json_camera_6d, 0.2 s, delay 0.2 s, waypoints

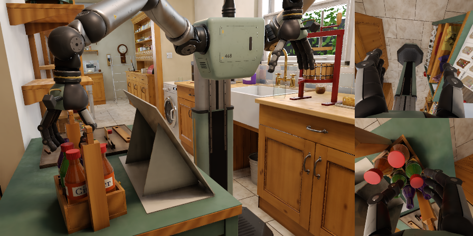R -265 59 644, -6 97 23, -100 -6 -3, 46, tips 0 -31 145, 23 30 147, 0 32 147, -23 29 147. L 374 -172 871, 5 97 23, -93 13 -35, 126, tips 0 76 145, 23 -74 147, 0 -74 147, -23 -74 147. Base. Camera 1227, -5 -97 -23
{"right": {"position": [-0.265, 0.059, 0.644], "rotation": [0.020, 0.232, -0.972, -0.998, -0.058, -0.035], "gripper": 0.046, "thumb": [0.000, -0.031, 0.145], "index": [0.023, 0.030, 0.147], "middle": [0.000, 0.032, 0.147], "ring": [-0.023, 0.029, 0.147]}, "left": {"position": [0.374, -0.172, 0.871], "rotation": [0.371, 0.199, -0.907, -0.927, 0.130, -0.351], "gripper": 0.126, "thumb": [0.000, 0.076, 0.145], "index": [0.023, -0.074, 0.147], "middle": [0.000, -0.074, 0.147], "ring": [-0.023, -0.074, 0.147]}, "base": [0.000, 0.000, 0.000]}

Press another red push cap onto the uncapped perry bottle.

{"right": {"position": [-0.277, 0.031, 0.637], "rotation": [0.020, 0.232, -0.972, -0.998, -0.059, -0.035], "gripper": 0.045, "thumb": [0.000, -0.032, 0.145], "index": [0.023, 0.030, 0.147], "middle": [0.000, 0.031, 0.147], "ring": [-0.023, 0.031, 0.147]}, "left": {"position": [0.374, -0.172, 0.871], "rotation": [0.371, 0.198, -0.907, -0.927, 0.129, -0.351], "gripper": 0.126, "thumb": [0.000, 0.076, 0.145], "index": [0.023, -0.074, 0.147], "middle": [0.000, -0.074, 0.147], "ring": [-0.023, -0.074, 0.147]}, "base": [0.000, 0.000, 0.000]}
